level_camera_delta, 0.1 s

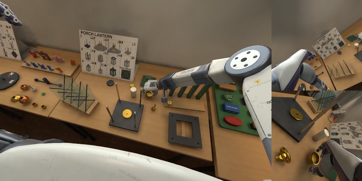R 89 665 439, 5 98 20, -97 0 25, 40, tips 15 9 124, 15 84 125, 6 44 75, -10 40 66, -21 39 59. L -398 186 342, 0 100 0, -24 0 -97, 96, tips 15 12 123, 21 -106 124, 4 -106 125, -13 -107 122, -28 -104 102. Base. Head 14 55. Camera 1454, 0 82 57, 100 0 0

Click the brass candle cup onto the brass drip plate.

R500503500500500500499t500500500i499501500m500500500r500500500l500500500 L500500500 B500500500
